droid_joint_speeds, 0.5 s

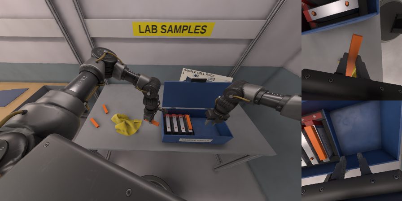R joints 91 21 -111 79 -69 5 129, 583 -202 972, 0 1 -100, 34 -94 -1, 31. L joints 93 21 -117 108 -65 -5 -102, 468 165 959, 0 0 -100, -99 11 0, 21. Torso joints 859. Base. Head 22 47. Camera 125 30 1555, 63 25 -73, 37 -93 0

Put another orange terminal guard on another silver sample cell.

[0.02, -0.01, -0.03, 0.00, 0.02, 0.02, 0.01, 0.72, -0.10, -0.19, 0.24, -0.27, -0.20, 0.06, 1.51, 0.92, -0.003, 0.000, 0.000, 0.000, 0.00, 0.00]
